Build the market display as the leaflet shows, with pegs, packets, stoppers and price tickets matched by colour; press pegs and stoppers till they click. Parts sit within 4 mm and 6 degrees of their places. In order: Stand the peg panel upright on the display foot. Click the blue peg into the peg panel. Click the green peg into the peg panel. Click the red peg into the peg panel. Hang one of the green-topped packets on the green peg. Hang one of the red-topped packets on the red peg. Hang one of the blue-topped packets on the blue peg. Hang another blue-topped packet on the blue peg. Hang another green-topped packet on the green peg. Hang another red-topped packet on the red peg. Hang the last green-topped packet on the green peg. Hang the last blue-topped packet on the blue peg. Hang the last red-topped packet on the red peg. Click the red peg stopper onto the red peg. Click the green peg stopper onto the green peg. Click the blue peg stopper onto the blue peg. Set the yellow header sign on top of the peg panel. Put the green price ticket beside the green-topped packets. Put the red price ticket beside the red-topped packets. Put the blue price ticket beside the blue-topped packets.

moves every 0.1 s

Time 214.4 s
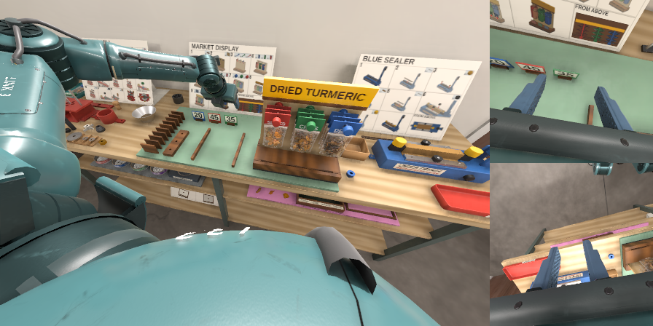C549 R608542270500600499403500525034e624520205 L478586400516578561597500474071e409525328 E525549

L500547521502497498500e517519512
L500536517501498499500e515513509
L501523512
L501511506
hold
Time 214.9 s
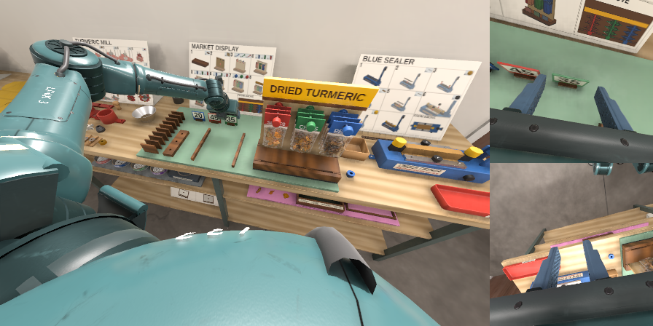C549 R608543270500600499403500525034e624520205 L478603408515577563597499477071e416532332 E525549

hold
hold
L500508505
L501517510500499500500
L502519511
L502514509
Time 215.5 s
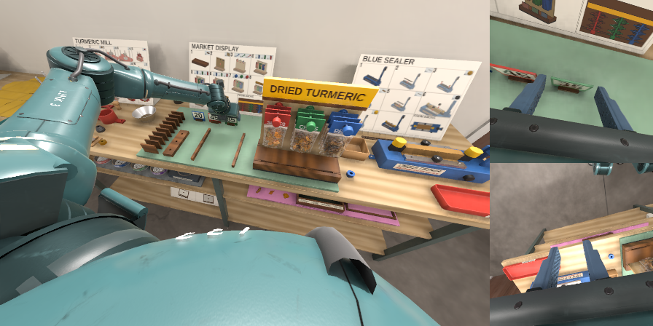C549 R608543270500600499403500525034e624520204 L479609411515576563598499478071e419535333 E525549

L501508506
L501504503500500500480
L500502501
hold
hold
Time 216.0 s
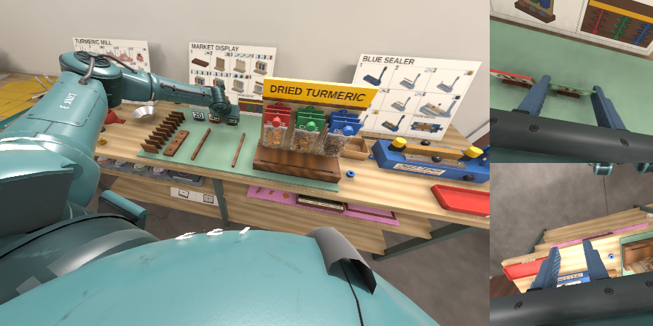C549 R608543270500600499403500525034e624520205 L479611413515577563598499478059e421537334 E525549

hold
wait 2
L500490500500500500490
L500481496e495489498
L503479477e486486494
L505482457499500500500e478486490
